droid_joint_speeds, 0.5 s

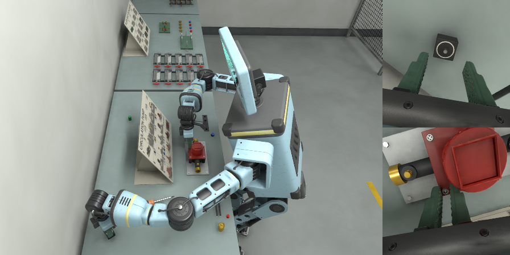R joints 106 15 -88 108 -89 88 -106, 364 12 71, -16 7 -99, -32 94 11, 13. L joints 104 60 -79 57 85 -89 52, 550 573 64, -1 0 -100, -82 57 0, 50. Torso joints 429. Base. Camera 88 1047 1260, 18 -69 -70, -95 -30 4

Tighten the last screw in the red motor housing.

[-0.01, -0.01, -0.03, 0.01, -0.06, -0.01, 0.02, 1.00, 0.00, 0.00, 0.00, 0.00, 0.00, 0.00, 0.00, 0.55, 0.000, 0.000, 0.000, 0.000]
